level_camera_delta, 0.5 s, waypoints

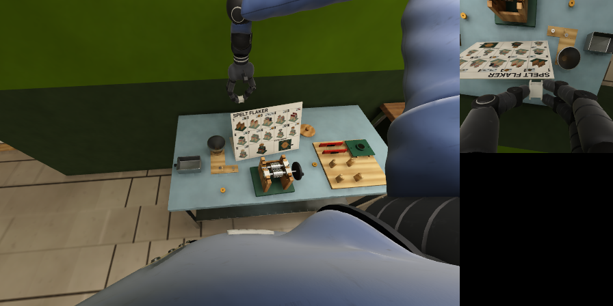R 51 551 683, 4 100 1, -99 4 -15, 21, tips 0 -23 176, 15 20 178, -15 21 177. Base. Camera 905, 0 84 54, 100 0 0

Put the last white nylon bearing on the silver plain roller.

R567516358499506500486t500506498i500495499m500496499 B500500500
